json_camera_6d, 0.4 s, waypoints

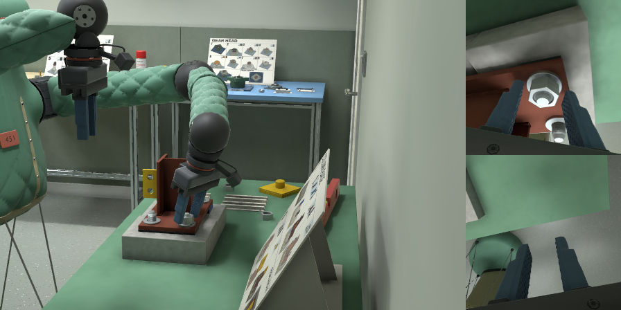R -267 -44 1249, -2 97 25, -15 24 -96, 28. L -103 134 1534, -26 87 41, -60 19 -78, 44. Camera 602, 2 -97 -24
{"right": {"position": [-0.267, -0.044, 1.249], "rotation": [0.988, 0.053, -0.145, -0.153, 0.240, -0.959], "gripper": 0.028}, "left": {"position": [-0.103, 0.134, 1.534], "rotation": [0.755, 0.450, -0.477, -0.603, 0.190, -0.775], "gripper": 0.044}}

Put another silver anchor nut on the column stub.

{"right": {"position": [-0.267, -0.044, 1.249], "rotation": [0.988, 0.052, -0.144, -0.153, 0.240, -0.959], "gripper": 0.028}, "left": {"position": [-0.098, 0.110, 1.526], "rotation": [0.755, 0.450, -0.478, -0.604, 0.190, -0.774], "gripper": 0.044}}
